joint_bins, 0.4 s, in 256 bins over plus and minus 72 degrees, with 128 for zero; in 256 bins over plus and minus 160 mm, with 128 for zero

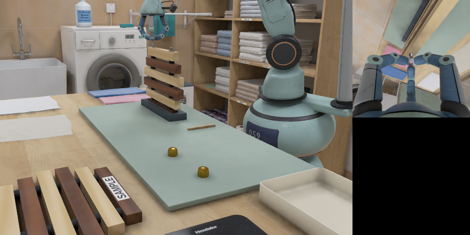R joints 51 10 94 6 72 -45, 299 -345 271, 0 0 -100, 99 -14 0, 15, tips 0 -15 132, 13 7 132, -14 8 132. Torso joints 280. Base. Camera 1039 795 363, -58 -77 -28, -80 60 1

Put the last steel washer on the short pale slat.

128 128 129 128 127 128 0 128 128 128 128 128 128 128 128 128 128 128 128 128
